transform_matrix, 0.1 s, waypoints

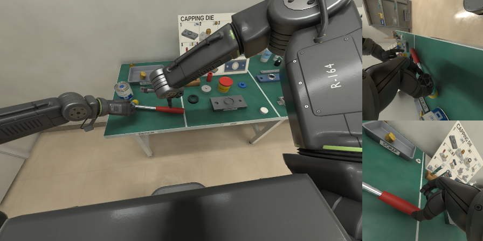R 498 -20 81, 0 0 -100, 93 -35 0, 51, tips 12 7 105, 19 71 105, 6 71 105, -9 34 55, -18 33 50. L 490 175 57, 68 -6 -73, 19 98 10, 19, tips 13 -16 104, 13 -58 105, 5 -37 53, -9 -35 48, -18 -35 43. Base. Camera 123 -8 488, 54 -7 -84, -13 -99 0
right matrix: 0.355 0.935 0.003 0.498 0.935 -0.355 -0.002 -0.020 -0.001 0.004 -1.000 0.081; gripper: 0.051; thumb: 0.012 0.007 0.105; index: 0.019 0.071 0.105; middle: 0.006 0.071 0.105; ring: -0.009 0.034 0.055; little: -0.018 0.033 0.050
left matrix: -0.712 0.188 0.676 0.490 0.203 0.977 -0.057 0.175 -0.672 0.097 -0.734 0.057; gripper: 0.019; thumb: 0.013 -0.016 0.104; index: 0.013 -0.058 0.105; middle: 0.005 -0.037 0.053; ring: -0.009 -0.035 0.048; little: -0.018 -0.035 0.043
base: 0.000 0.000 0.000

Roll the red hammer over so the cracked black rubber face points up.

right gripper: 0.052; little: -0.018 0.033 0.048
left matrix: -0.722 0.201 0.662 0.497 0.228 0.973 -0.047 0.173 -0.653 0.117 -0.748 0.067; gripper: 0.004; thumb: 0.014 -0.031 0.101; index: 0.015 -0.043 0.101; middle: 0.005 -0.038 0.053; ring: -0.009 -0.034 0.048; little: -0.018 -0.033 0.043
base: -0.001 -0.001 0.000
